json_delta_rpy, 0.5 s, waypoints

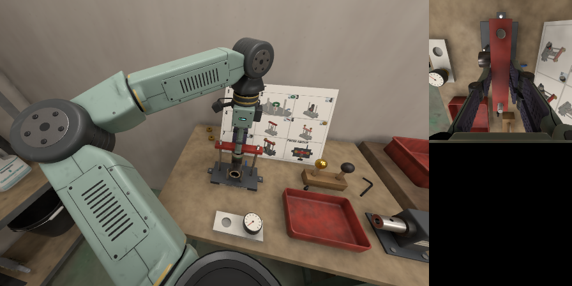R 605 12 163, 0 0 -100, 100 -1 0, 28. Base. Head 11 41. Camera 239 17 484, 74 15 -66, 20 -98 0

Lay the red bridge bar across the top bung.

{"arm": {"position": {"x": 0.1, "y": -0.8, "z": -8.6}, "grip": 0.00}, "base": {"forward": 0.0, "left": -0.1, "turn_left": 0.0}}
